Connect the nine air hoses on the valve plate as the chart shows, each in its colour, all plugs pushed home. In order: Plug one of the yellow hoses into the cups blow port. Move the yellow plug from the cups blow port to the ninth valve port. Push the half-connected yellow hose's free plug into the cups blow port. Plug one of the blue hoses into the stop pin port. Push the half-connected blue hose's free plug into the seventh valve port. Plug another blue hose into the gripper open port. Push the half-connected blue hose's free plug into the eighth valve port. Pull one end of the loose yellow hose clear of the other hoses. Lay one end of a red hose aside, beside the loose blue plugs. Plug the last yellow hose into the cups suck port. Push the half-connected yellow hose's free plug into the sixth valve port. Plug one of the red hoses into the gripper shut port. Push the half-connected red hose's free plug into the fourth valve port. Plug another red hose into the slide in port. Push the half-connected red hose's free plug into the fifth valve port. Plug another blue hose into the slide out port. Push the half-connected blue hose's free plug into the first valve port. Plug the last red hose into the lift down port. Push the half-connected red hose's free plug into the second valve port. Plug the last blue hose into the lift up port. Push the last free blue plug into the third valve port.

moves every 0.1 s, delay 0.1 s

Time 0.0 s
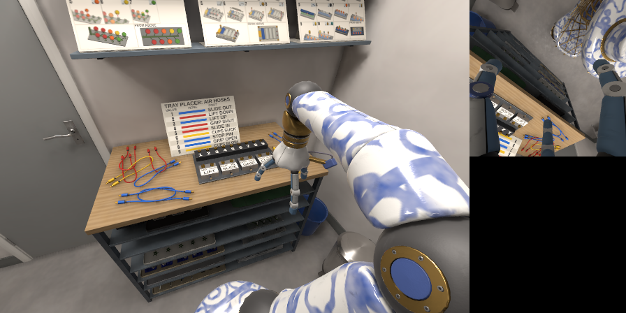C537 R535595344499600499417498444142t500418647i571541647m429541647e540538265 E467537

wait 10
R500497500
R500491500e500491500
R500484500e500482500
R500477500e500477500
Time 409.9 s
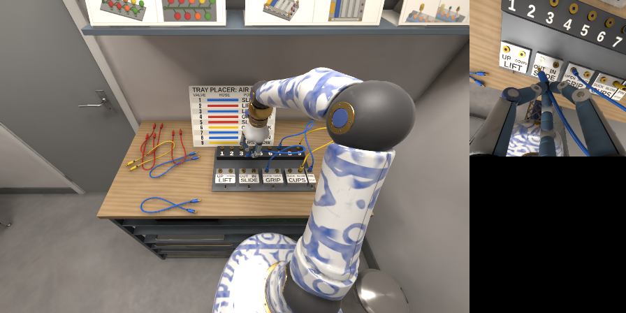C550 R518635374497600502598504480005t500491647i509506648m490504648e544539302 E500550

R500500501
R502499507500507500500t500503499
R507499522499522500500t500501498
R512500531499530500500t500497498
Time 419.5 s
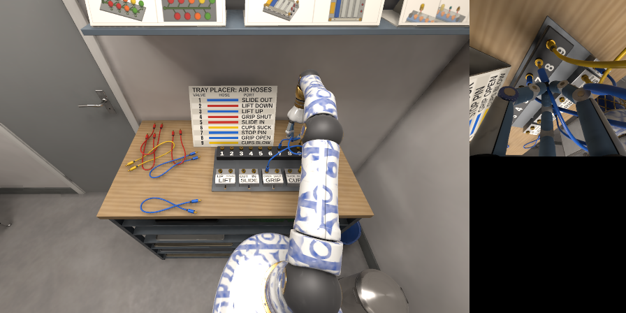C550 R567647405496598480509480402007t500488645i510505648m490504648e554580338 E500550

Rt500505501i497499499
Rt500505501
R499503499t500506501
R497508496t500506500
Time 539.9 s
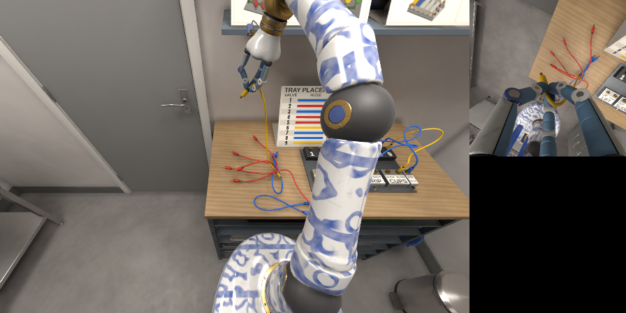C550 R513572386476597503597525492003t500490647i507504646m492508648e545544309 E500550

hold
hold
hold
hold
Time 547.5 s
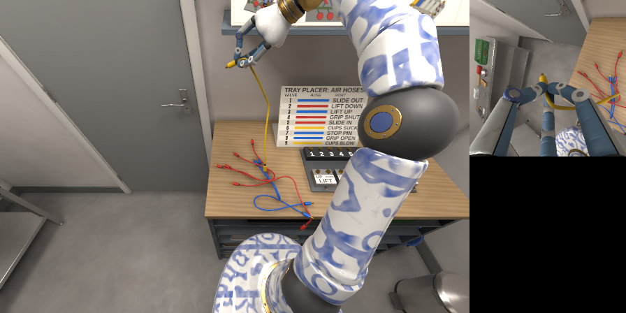C550 R506555387438575522572566478003t500491647i507504646m492507648e554539298 E500550

hold
hold
hold
hold
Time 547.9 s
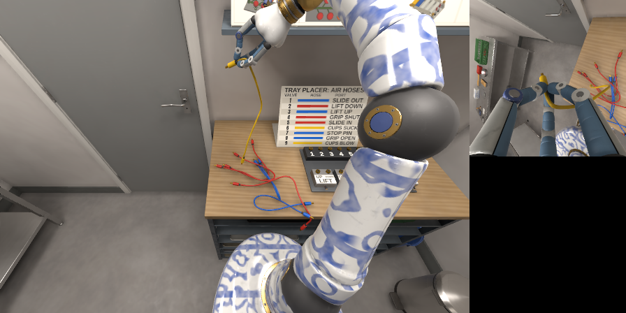C550 R506555387438575522572566478003t500491647i507504646m492507648e554539298 E500550

hold
hold
hold
hold
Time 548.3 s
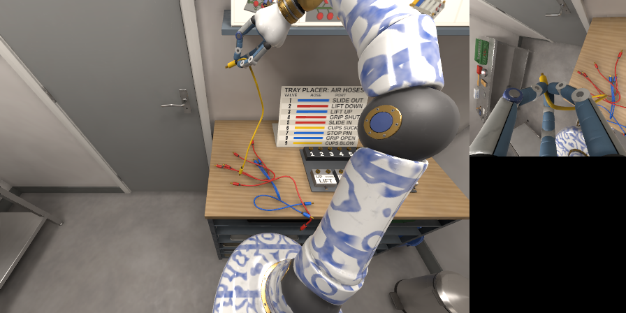C550 R506555387438575522572566478003t500491647i507504646m492507648e554539298 E500550

hold
hold
hold
hold
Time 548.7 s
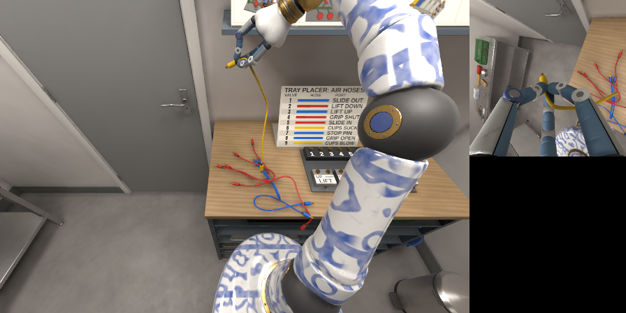C550 R506555387438575522572566478003t500491647i507504646m492507648e554539298 E500550

hold
hold
hold
hold
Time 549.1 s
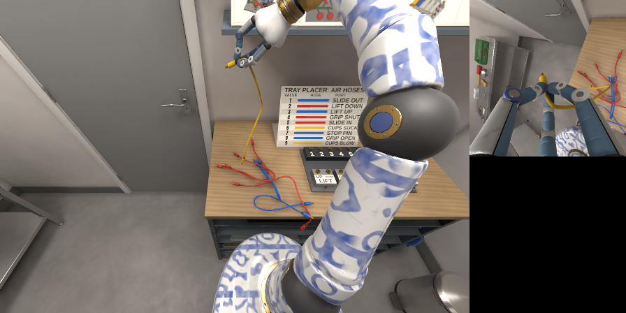C550 R506555387438575522572566478003t500491647i507504646m492507648e554539298 E500550

hold
hold
hold
hold
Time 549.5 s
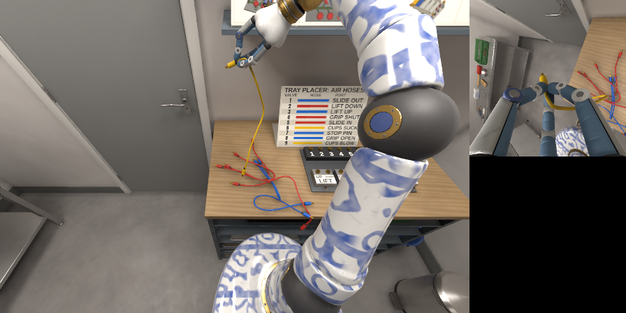C550 R506555387438575522572566478003t500491647i507504646m492507648e554539298 E500550

hold
hold
hold
hold
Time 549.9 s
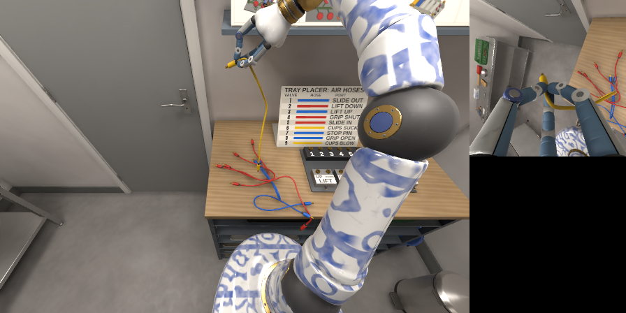C550 R506555387438575522572566478003t500491647i507504646m492507648e554539298 E500550

hold
hold
hold
hold
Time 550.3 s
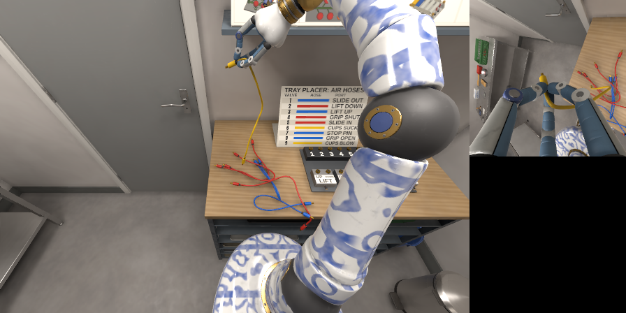C550 R506555387438575522572566478003t500491647i507504646m492507648e554539298 E500550

hold
hold
hold
hold
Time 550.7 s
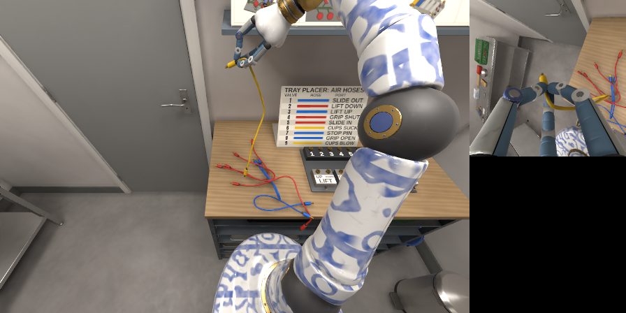C550 R506555387438575522572566478003t500491647i507504646m492507648e554539298 E500550

hold
hold
hold
hold
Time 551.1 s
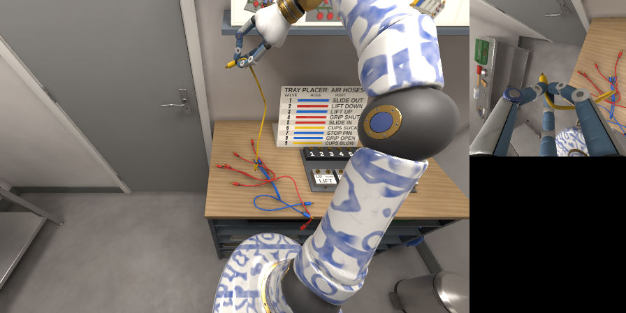C550 R506555387438575522572566478003t500491647i507504646m492507648e554539298 E500550

hold
hold
hold
hold
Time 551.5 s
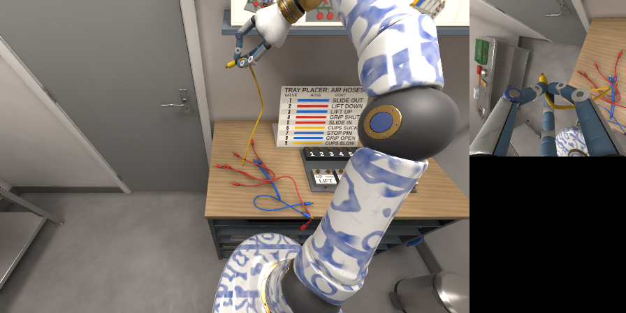C550 R506555387438575522572566478003t500491647i507504646m492507648e554539298 E500550

hold
hold
hold
hold
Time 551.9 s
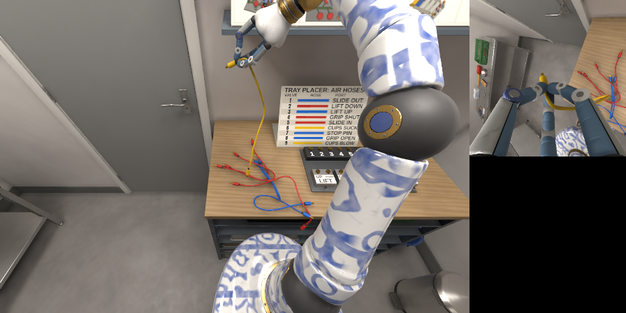C550 R506555387438575522572566478003t500491647i507504646m492507648e554539298 E500550

hold
hold
hold
hold
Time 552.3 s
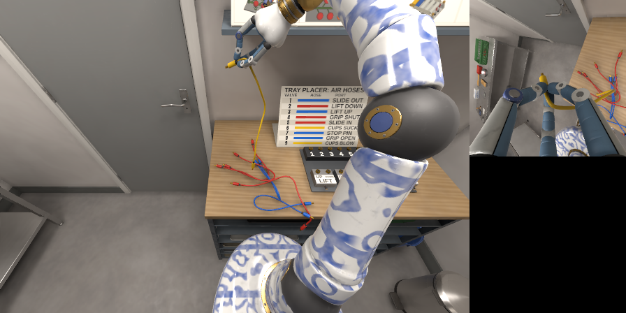C550 R506555387438575522572566478003t500491647i507504646m492507648e554539298 E500550

hold
hold
hold
hold
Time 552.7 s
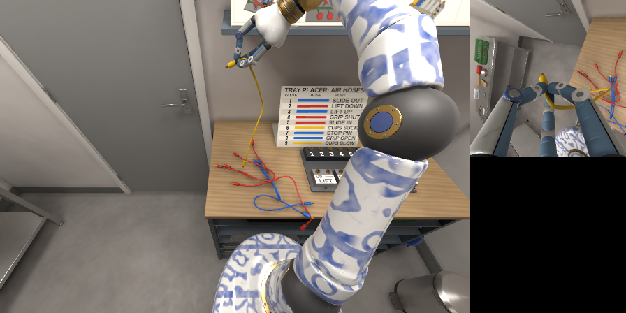C550 R506555387438575522572566478003t500491647i507504646m492507648e554539298 E500550

hold
hold
hold
hold
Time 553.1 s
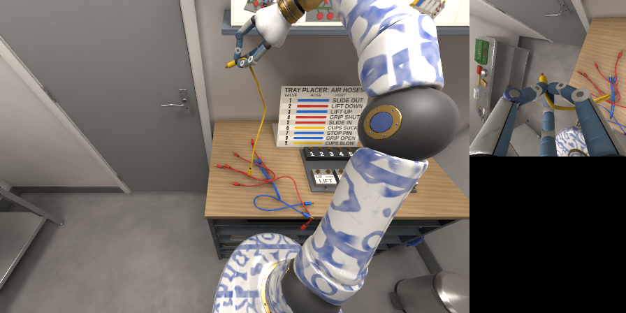C550 R506555387438575522572566478003t500491647i507504646m492507648e554539298 E500550

hold
hold
hold
hold
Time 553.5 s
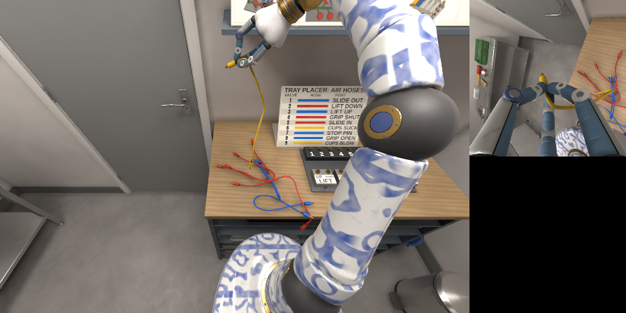C550 R506555387438575522572566478003t500491647i507504646m492507648e554539298 E500550

hold
hold
hold
hold
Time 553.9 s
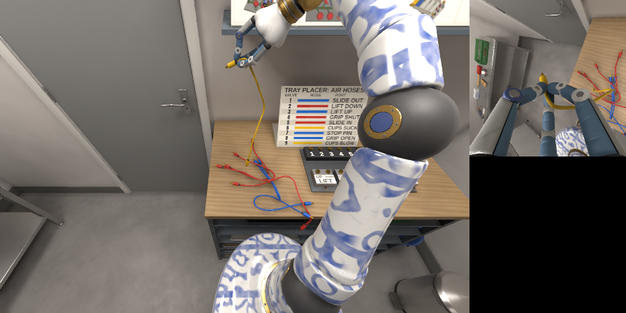C550 R506555387438575522572566478003t500491647i507504646m492507648e554539298 E500550

hold
hold
hold
hold
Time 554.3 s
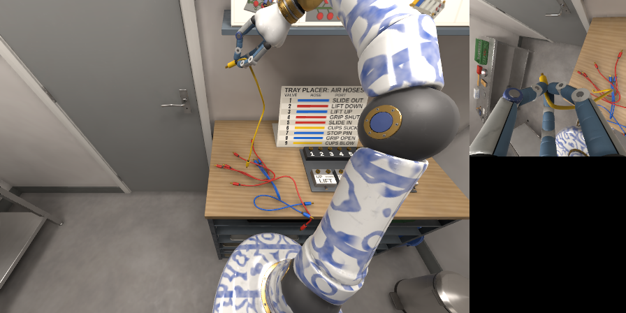C550 R506555387438575522572566478003t500491647i507504646m492507648e554539298 E500550

hold
hold
hold
hold
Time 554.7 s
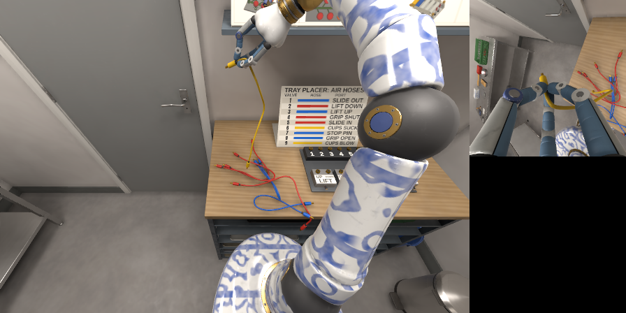C550 R506555387438575522572566478003t500491647i507504646m492507648e554539298 E500550

hold
hold
hold
hold
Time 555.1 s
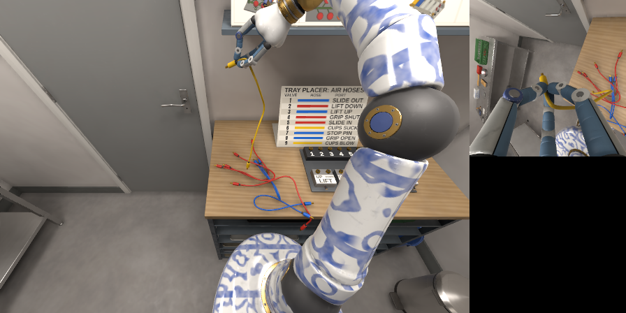C550 R506555387438575522572566478003t500491647i507504646m492507648e554539298 E500550

hold
hold
hold
hold
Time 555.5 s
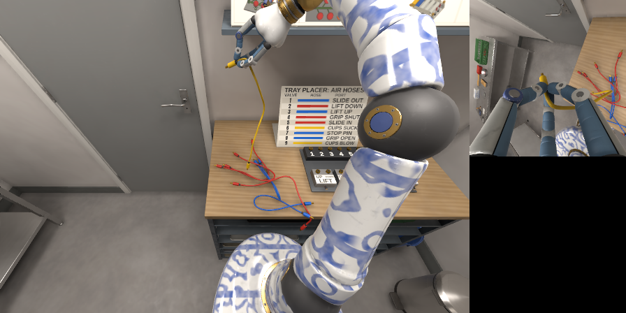C550 R506555387438575522572566478003t500491647i507504646m492507648e554539298 E500550

R502500498500500499500
R514501491499497496500
R526502483498494493500
R533503479498492492500
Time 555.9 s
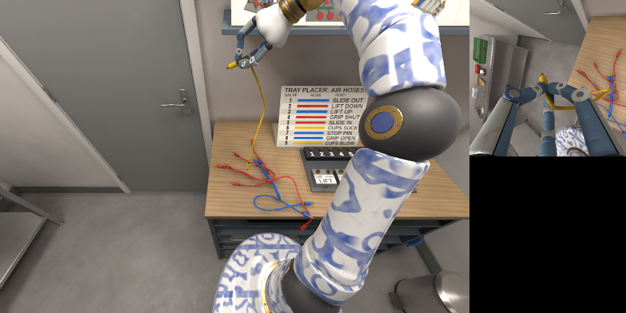C550 R509555385440578519575563479003t500491647i507504646m492507648e554538296 E500550

R533504479498491492500
R532504480498492492500
R533504480498493492500
R533503480498493492500
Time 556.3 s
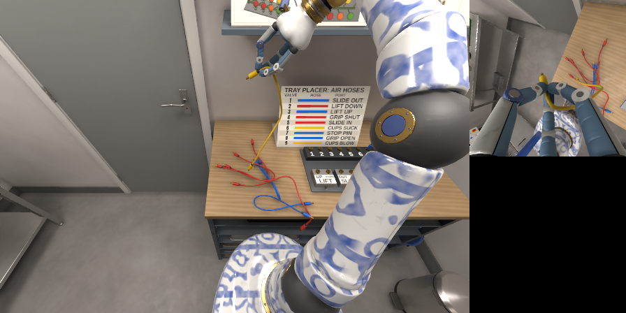C550 R523557376447584512583554487003t500491647i507504646m492507648e556537293 E500550

R533503481498493492500
R532504482498494492500e506499492
R530506482498494492500
R526505484499495494500
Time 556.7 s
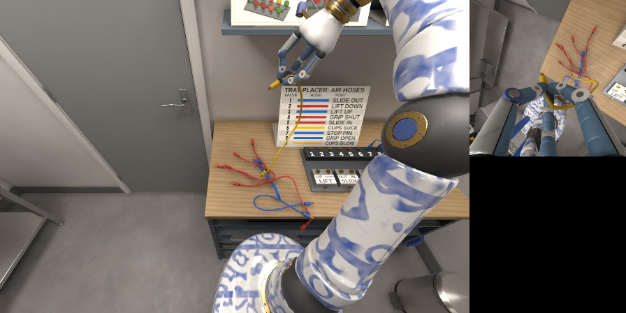C550 R537558368456590506589544494003t500491647i507504646m492507648e558536289 E500550

R519504488499496495500
R510502494
hold
R501500500
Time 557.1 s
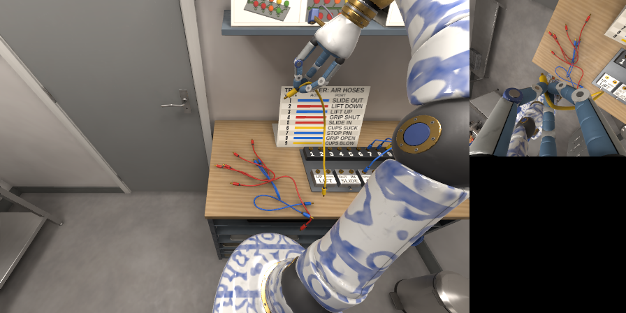C550 R543560364461592503592539497003t500491647i507504646m492507648e558535287 E500550

hold
hold
B500497500
B500492500
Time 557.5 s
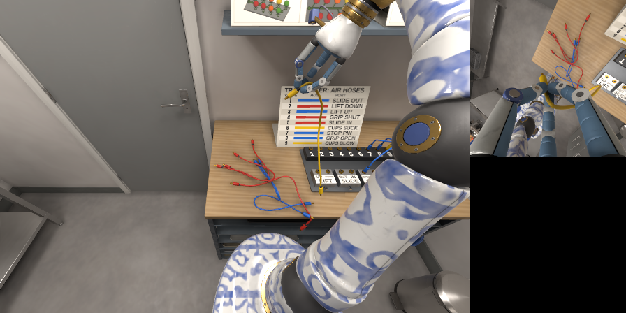C550 R544560364461592503592539497003t500491647i507504646m492507648e558535287 E500550

B500486500
B500479500
B500473499
B500468499
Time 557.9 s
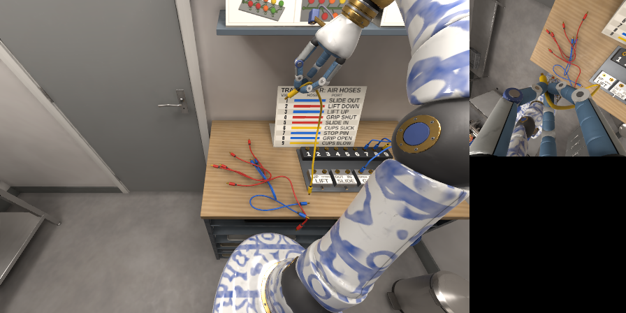C550 R544560364461592503592539497003t500491647i507504646m492507648e560535287 E500550

B500464499
B500459500
B499454500
B499450499
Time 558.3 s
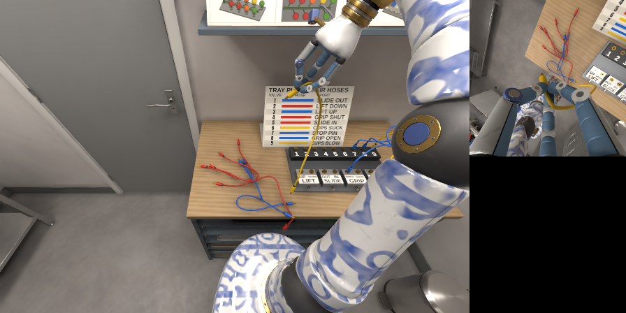C550 R544560364461592503592539497003t500491647i507504646m492507648e561535287 E500550

B500447499
B500445499
B500443499
B499442499
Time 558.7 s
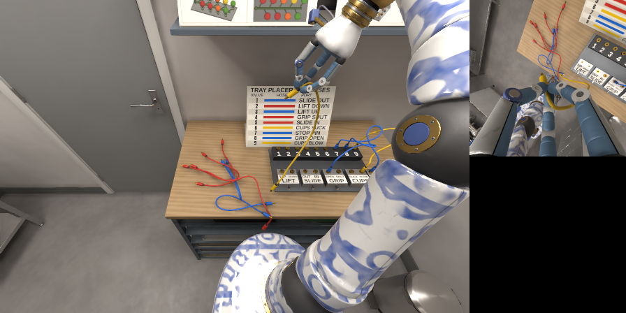C550 R543560364461592503592539497003t500491647i507504646m491507648e561535287 E500550

B499440499
B500440499
B500441499
B500442499
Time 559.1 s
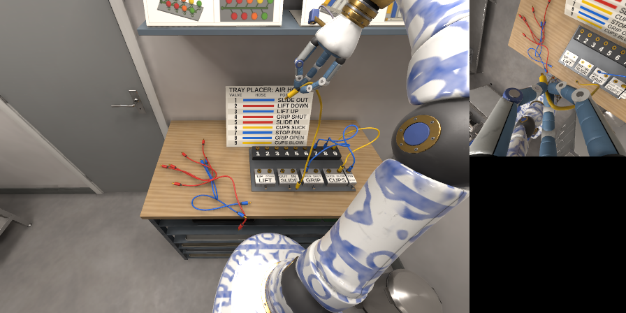C550 R543560364461592503592539497003t500491647i507504646m491507648e561535287 E500550

B499444499
B499447499
B500450499
B500454499
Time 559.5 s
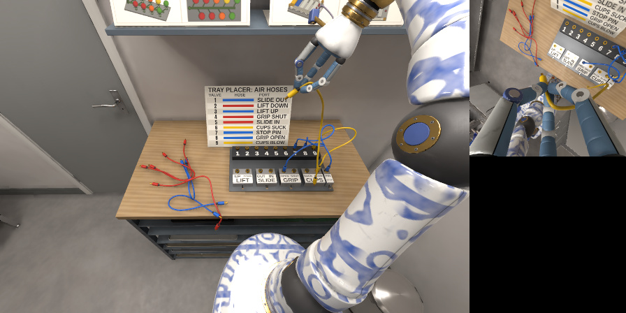C550 R543560364461592503592539497003t500491647i507504646m491507648e560535288 E500550

B500458499
B500463499
B500467500
R499500500 B500473500
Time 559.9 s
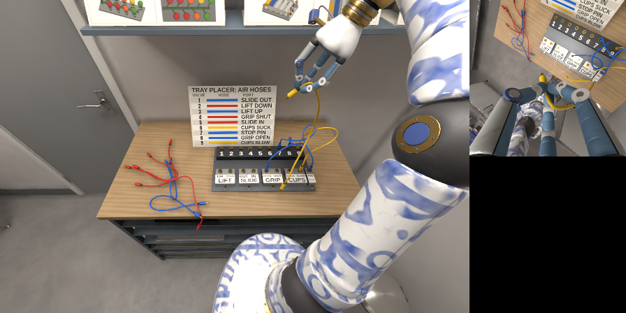C550 R543560364461592503592539497003t500491647i507504646m491507648e559535287 E500550

B500479500
B500485499
B500490500
hold
